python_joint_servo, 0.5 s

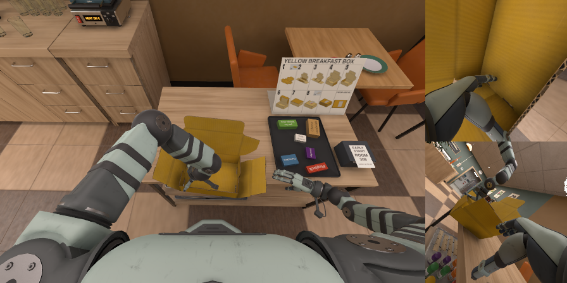R joints 21 68 91 76 -32 -54 -124, 339 -294 820, 29 57 -77, 35 68 64, 81, tips 13 -10 103, 18 89 104, 3 90 105, -10 90 102. L joints 82 -10 38 89 65 19 -1, 363 106 783, -33 48 -81, -92 3 40, 81, tips 1 26 93, 32 -98 99, 24 -117 95, -10 -115 87. Torso joints 837. Base. Head 0 60. Camera 117 -4 1553, 50 0 -87, 0 -100 0
right.servo_j([0.370, 1.187, 1.595, 1.330, -0.563, -0.939, -2.158])
right.gripper.move(0.081)
right.move_thumb(0.013, -0.010, 0.103)
right.move_index(0.018, 0.089, 0.104)
right.move_middle(0.003, 0.090, 0.105)
right.move_ring(-0.010, 0.090, 0.102)
left.servo_j([1.439, -0.178, 0.656, 1.554, 1.127, 0.327, -0.012])
left.gripper.move(0.081)
left.move_thumb(0.001, 0.026, 0.093)
left.move_index(0.032, -0.098, 0.099)
left.move_middle(0.024, -0.117, 0.095)
left.move_ring(-0.010, -0.115, 0.087)
torso.move(0.837)
base.move(0.000, 0.000, 0.000)
head.move(0.000, 1.046)

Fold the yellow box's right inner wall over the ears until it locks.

right.servo_j([0.509, 1.132, 1.502, 1.384, -0.466, -0.931, -2.226])
right.gripper.move(0.067)
right.move_thumb(0.013, -0.001, 0.104)
right.move_index(0.018, 0.079, 0.105)
right.move_middle(0.003, 0.077, 0.105)
right.move_ring(-0.010, 0.080, 0.103)
left.servo_j([1.407, -0.192, 0.622, 1.543, 1.110, 0.379, -0.008])
left.gripper.move(0.080)
left.move_thumb(0.005, 0.024, 0.096)
left.move_middle(0.023, -0.108, 0.102)
left.move_ring(-0.002, -0.118, 0.082)
torso.move(0.836)
